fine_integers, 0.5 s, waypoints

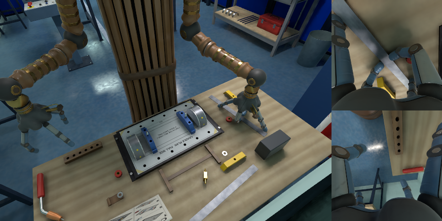R 300 -520 151, 0 0 -100, 76 -64 0, 149, tips 0 -84 179, 144 0 159, 0 85 179, -146 0 158. L 353 440 3, 0 0 -100, 56 -83 0, 25, tips 0 21 162, 136 -1 166, 1 -24 162, -135 0 166. Base. Camera 885 -69 813, -65 11 -75, 23 97 -6
30000,-52019,15073,-28486,-13247,-52,14946,0,-8443,17903,14406,-8,15936,-19,8462,17922,-14565,11,15760,35323,43952,269,30000,9190,29,2549,0,2120,16231,13584,-65,16623,105,-2389,16175,-13521,-16,16641,0,0,0

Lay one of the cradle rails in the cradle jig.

30022,-51993,15083,-28486,-13247,-53,14902,0,-8398,17901,14664,-8,15717,-20,8501,17919,-14488,12,15836,35416,44017,746,30110,9017,-12,1106,0,622,15124,12997,29,17052,92,-298,14678,-12372,-3,17373,16,-32,-7
